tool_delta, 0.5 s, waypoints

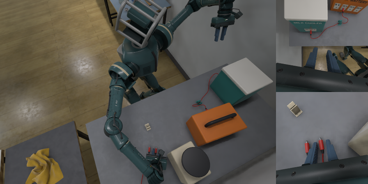R 53 909 84, 10 79 60, 99 0 -16, 23. L 451 605 679, 9 91 -41, -98 0 -20, 26. Base. Camera 1745, -6 88 48, 100 6 0

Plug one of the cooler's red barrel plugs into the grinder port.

R500500501500500500478 L500500500 B500500500
